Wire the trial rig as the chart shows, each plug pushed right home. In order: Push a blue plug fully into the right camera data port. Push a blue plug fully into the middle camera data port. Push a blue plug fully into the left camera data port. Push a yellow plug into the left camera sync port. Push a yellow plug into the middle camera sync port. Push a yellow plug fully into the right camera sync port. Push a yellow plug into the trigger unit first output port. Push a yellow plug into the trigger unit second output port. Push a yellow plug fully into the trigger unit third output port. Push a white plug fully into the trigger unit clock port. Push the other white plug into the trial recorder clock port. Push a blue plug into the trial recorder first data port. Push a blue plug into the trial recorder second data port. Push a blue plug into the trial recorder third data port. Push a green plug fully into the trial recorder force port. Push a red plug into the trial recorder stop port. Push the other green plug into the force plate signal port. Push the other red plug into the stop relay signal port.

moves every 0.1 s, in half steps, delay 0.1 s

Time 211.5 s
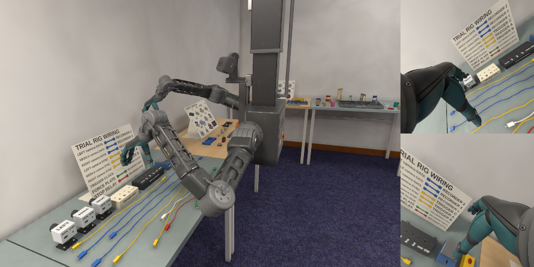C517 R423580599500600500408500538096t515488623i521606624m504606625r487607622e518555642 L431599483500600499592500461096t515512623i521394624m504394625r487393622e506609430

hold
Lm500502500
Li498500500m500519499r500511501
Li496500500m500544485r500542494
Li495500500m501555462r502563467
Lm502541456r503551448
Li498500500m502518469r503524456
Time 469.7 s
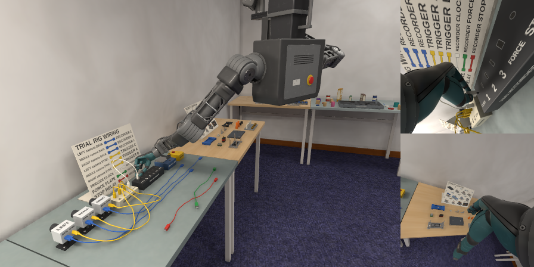C517 R602511677500600500439500579096t515488623i521606624m504606625r487607622e697506644 L406647555471562427593501463000t516465624i518443626m506455563r489457556e484572512

Li497520491
hold
L505504497503500503500t505472487i501530484r500500501
L502498492508500510500t508461478i509538476
L504500491509500512500t508460477i509539475
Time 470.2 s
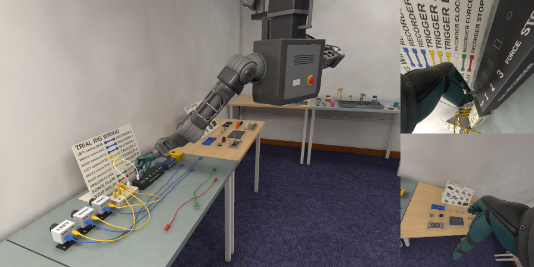C517 R603510677500600500439500579096t515488623i521606624m504606625r487607622e697506644 L407648555470563428593502463001t515465624i516444626m506455563r489457556e484572511

L504504493506500510500r500500499
L503508497t507462478i509540474
L505512495t507462479
L507514495
L508516494t509464480i510543473
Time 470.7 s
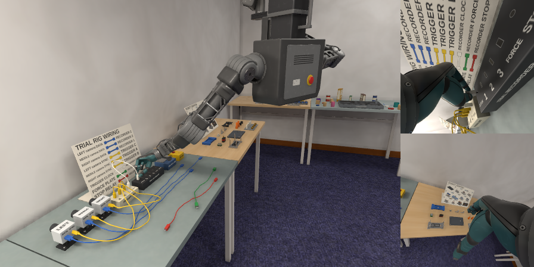C517 R602510677500600500439500579096t515488623i521606624m504606625r487607622e697506644 L407648554466564431593510464000t514462623i516443626m506455563r489457556e485573509

L508516494
L506518493
L506518493
L508518494
L508518492
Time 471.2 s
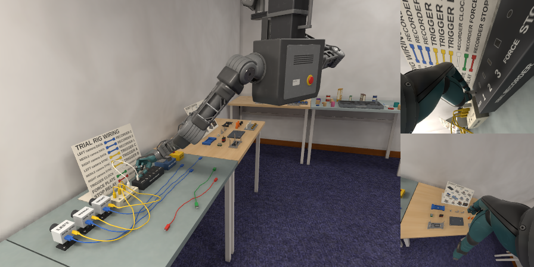C517 R602510677500600500439500579096t515488623i521606624m504606625r487607622e697506644 L407649555466564431593511464000t513462623i516442626m506455563r489457556e485573509

hold
hold
hold
hold
hold
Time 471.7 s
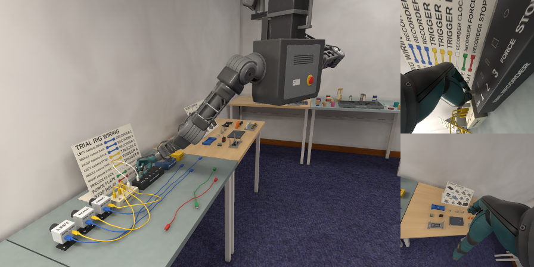C517 R602510677500600500439500579096t515488623i521606624m504606625r487607622e697506644 L408650555466564431593511463000t514461623i516442626m506455563r489457556e486574509

hold
L503506497t505481493i505525490
L500500498500500500500t500499500i500501500
L500500498t500502500i500498500
L502500500t500503499i499496499
L508492512t500510500i499490499m500500502r500501503
L514480528t501514501i500488498m500501506r500501505
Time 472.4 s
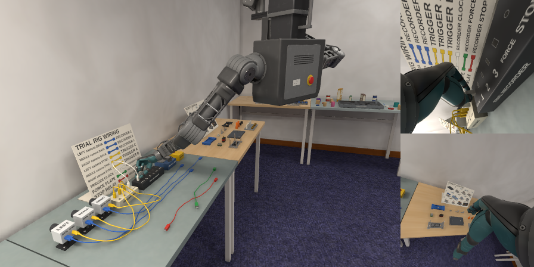C517 R603510677500600500439500579096t515488623i521606624m504606625r487607622e697506644 L408650555466564431592511464002t514464623i515439627m506455563r489457556e486574510

L521458544t501510501i500492499m500501504r500501505
L524442549502500498500t501504501i500498500m500501507r501501506
L536444551514502493500i500502501m500500506r501501505
L548456550527502488500i500502500m500500502r500501504e496492472
L553474547534504485500m500500502
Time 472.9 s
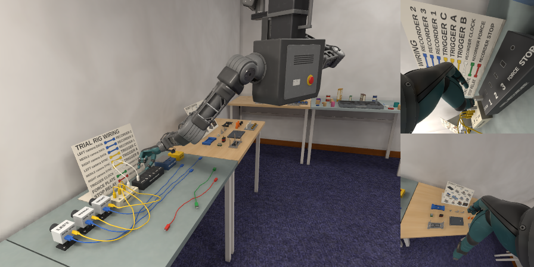C517 R602510677500600500439500579096t515488623i521606624m504606625r487607622e697506644 L413639565466567434592510463018t515476624i515429626m506456571r490459564e485573509

L551486545535504483500m500500502r500500501
L552494543535504483500m500500502
L554494541537504484500m500500501r500500501
L558496544537504484500m500500501
L563498549537504484500
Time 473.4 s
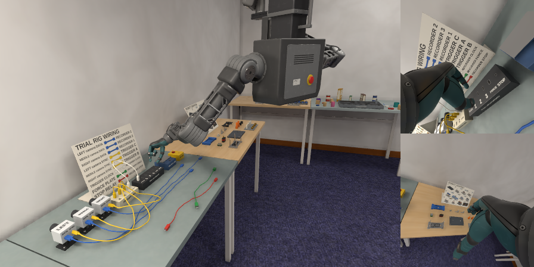C517 R603510677500600500439500579096t515488623i521606624m504606625r487607622e697506644 L427636577476588459592509463017t515475624i515430625m506456574r490460566e487573501

L570498555537504482500e518512486
L571498557537504482500e517512488
L571498557535504483500e520514492
L573500558535504483500e526516494
L575502558537504484500e530518495
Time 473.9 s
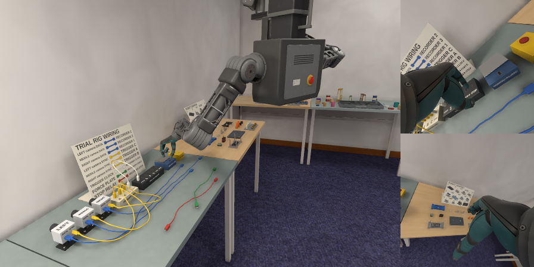C517 R602510677500600500439500579096t515488623i521606624m504606625r487607622e697506644 L445636591489599490592506462017t515475624i515430625m506457574r490460566e492576497

L573502556537504484500e532518495
L571502557537504484500e533520497
L571502557537504484500e535520500
L570508555537504484500e537520500
L568514552537504482500e539520501
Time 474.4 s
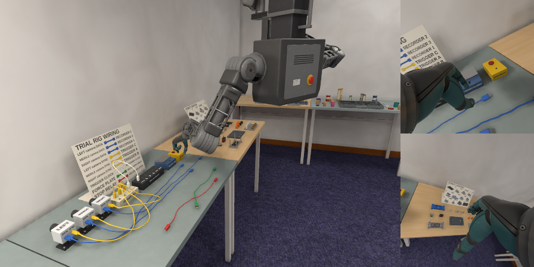C517 R603511677500600500439500579096t515488623i521606624m504606625r487607622e697506644 L464636607504598521592505461017t515475624i515430625m506457574r490460566e500581497

L566520552537504482500e542520503
L563524549537504484500e544520506
L560530551537504484500e546520513
L554540549532502485500e548522521
L539550546525502489500
